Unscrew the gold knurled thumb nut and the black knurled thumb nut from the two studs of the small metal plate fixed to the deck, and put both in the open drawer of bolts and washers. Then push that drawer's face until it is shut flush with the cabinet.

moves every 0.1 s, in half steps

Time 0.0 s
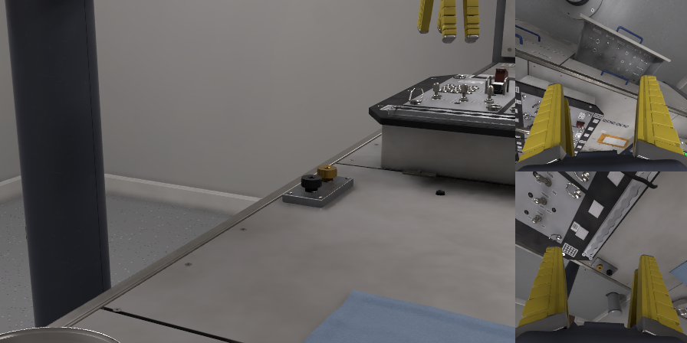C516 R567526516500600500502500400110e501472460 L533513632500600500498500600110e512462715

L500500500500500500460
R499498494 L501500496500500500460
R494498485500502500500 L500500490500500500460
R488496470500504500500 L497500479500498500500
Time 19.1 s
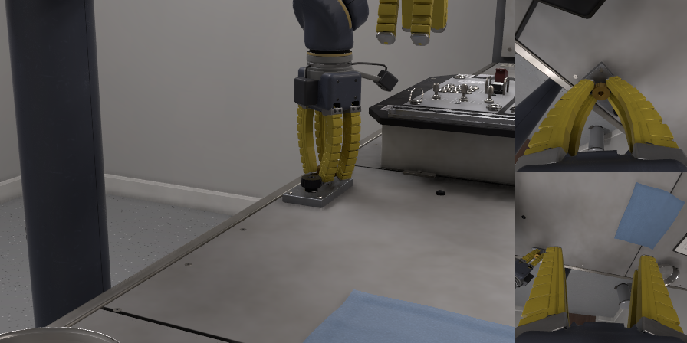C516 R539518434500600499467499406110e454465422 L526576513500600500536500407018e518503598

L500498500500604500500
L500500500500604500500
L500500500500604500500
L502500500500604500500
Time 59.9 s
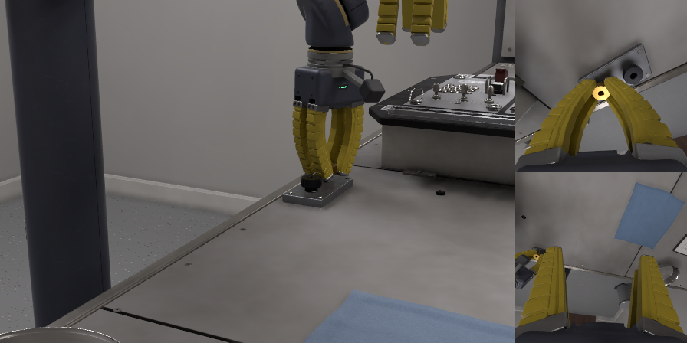C516 R539518434500600500467500406110e454465422 L526574513499600499427499432011e524482593

L500500500502396502500
L500500500502396500500
L500500500500396500500
L500500500500398500500
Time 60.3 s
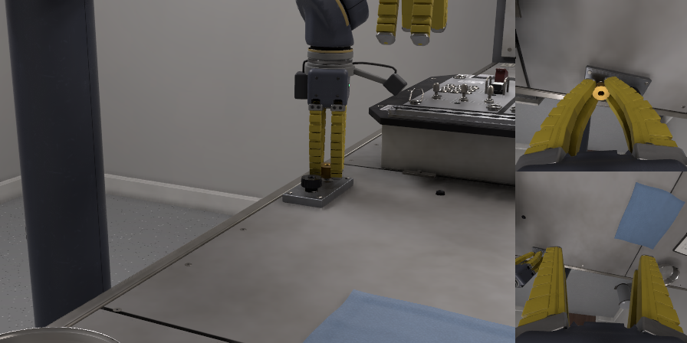C516 R539518434500600500467500406110e454465422 L526574513500600499493499400011e524486595

L500500500500398502500
L500500500500396502500
L500500500500396502500
L500500500502398502500
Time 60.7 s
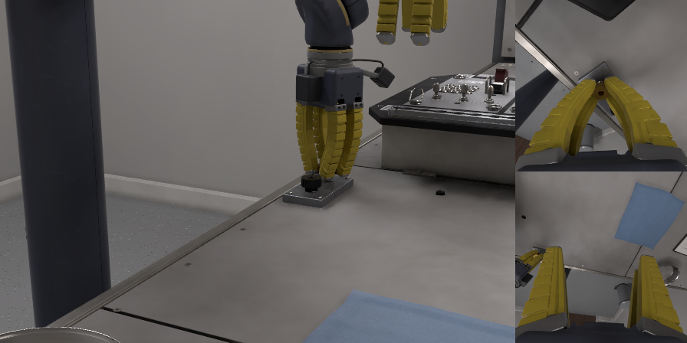C516 R539518434500600500467500406110e454465422 L526574513500600498562499422011e523491596

L500500500502398500500
L500500500500398500500
L500500500500396502500
L500500500500396502500
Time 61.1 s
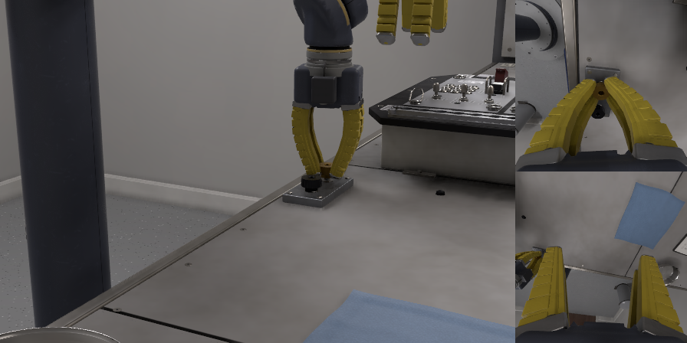C516 R539518434500600500467500406110e454465422 L526574513500600499599500483011e521496597

L500500500500416502500
L500500500500454500500
hold
hold
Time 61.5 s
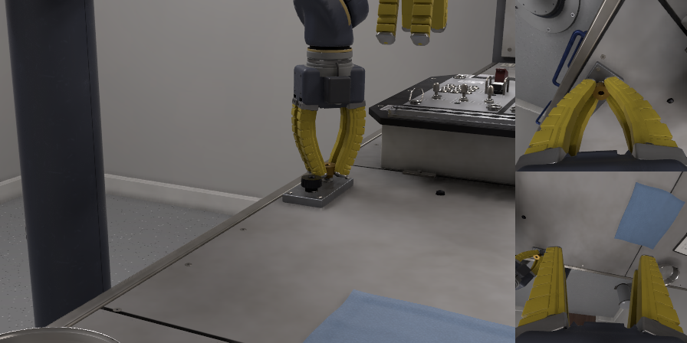C516 R539518434500600500467500406110e454465422 L526574513500600499597500522011e520499598

L500498500500500500500
L500496500
hold
hold
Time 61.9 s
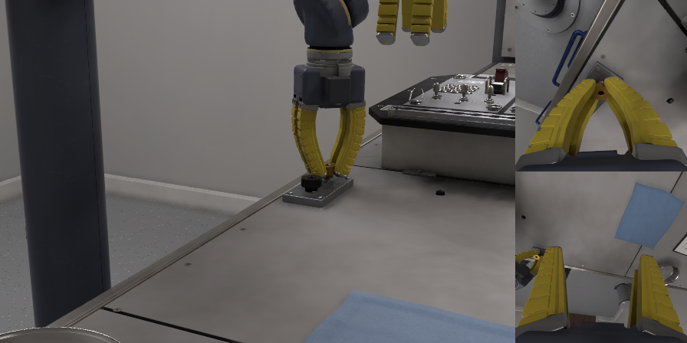C516 R539518434500600500467499406110e454465422 L526574513500600499597500522011e520499598

L500500500500500500514
L500500500500500500509
hold
hold
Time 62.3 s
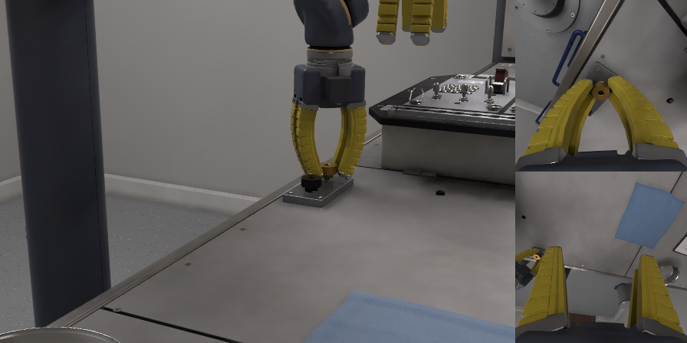C516 R539518434500600499467499406110e454465422 L526574513500600499597500522023e520499598

hold
hold
hold
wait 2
L500500500500516500500
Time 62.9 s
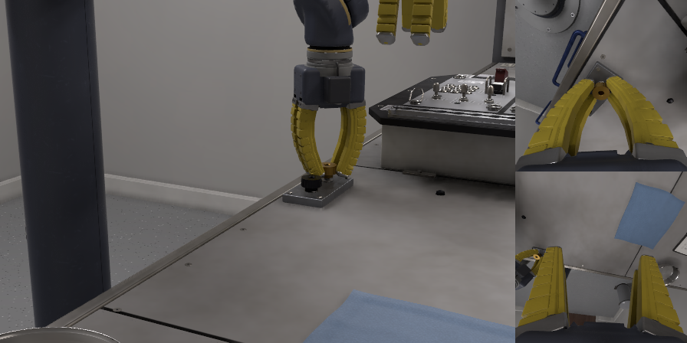C516 R539518434500600499467499406110e454465422 L526574513500600499597500522018e520499598

L500500500500554500500
L500500500500588500500
L500500500498602500500
L500500500498602500500
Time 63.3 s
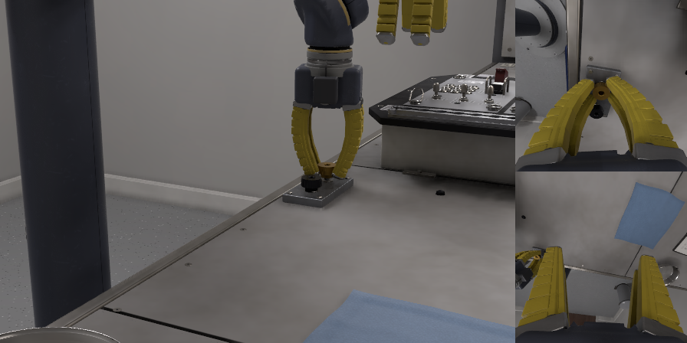C516 R539518434500600499467499406110e454465422 L526574513500600499596500470018e522495597

L502500500498604498500
L500500498500604498500
L500500500500604500500
L500500500500604500500
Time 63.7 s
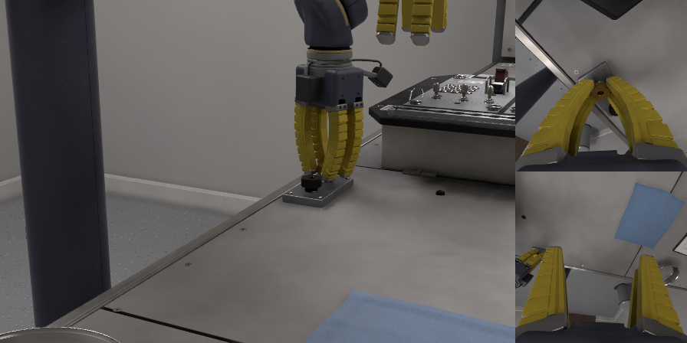C516 R539518434500600499467499406110e454465422 L526575513500600499550499413018e523489596

L500498500500604500500
L500500500500604500500
L500500500498604500500
L500500500498604500500
